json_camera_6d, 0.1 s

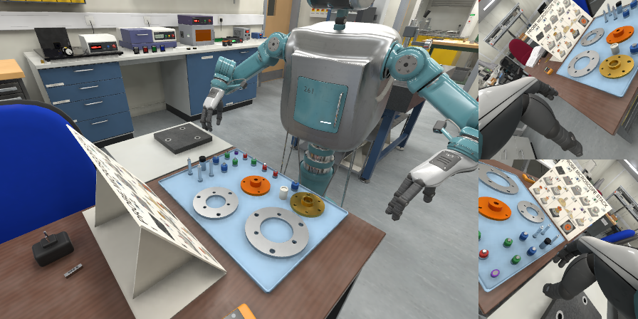R -101 -135 941, -3 84 54, -52 44 -73, 46, tips 15 16 124, 24 77 125, 7 78 126. L 385 101 539, -3 84 54, 92 -19 34, 96, tips 15 12 123, 21 -106 124, 4 -106 125. Base. Camera 514, 3 -85 -53
{"right": {"position": [-0.101, -0.135, 0.941], "rotation": [0.854, 0.303, -0.424, -0.520, 0.445, -0.729], "gripper": 0.046, "thumb": [0.015, 0.016, 0.124], "index": [0.024, 0.077, 0.125], "middle": [0.007, 0.078, 0.126]}, "left": {"position": [0.385, 0.101, 0.539], "rotation": [-0.389, -0.503, 0.772, 0.921, -0.189, 0.341], "gripper": 0.096, "thumb": [0.015, 0.012, 0.123], "index": [0.021, -0.106, 0.124], "middle": [0.004, -0.106, 0.125]}, "base": [0.000, 0.000, 0.000]}

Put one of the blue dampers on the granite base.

{"right": {"position": [-0.099, -0.129, 0.933], "rotation": [0.867, 0.292, -0.404, -0.498, 0.452, -0.740], "gripper": 0.047, "thumb": [0.015, 0.016, 0.124], "index": [0.024, 0.077, 0.125], "middle": [0.006, 0.078, 0.126]}, "left": {"position": [0.385, 0.101, 0.539], "rotation": [-0.389, -0.502, 0.773, 0.921, -0.189, 0.341], "gripper": 0.096, "thumb": [0.015, 0.012, 0.123], "index": [0.021, -0.106, 0.124], "middle": [0.004, -0.106, 0.125]}, "base": [0.000, 0.000, 0.000]}
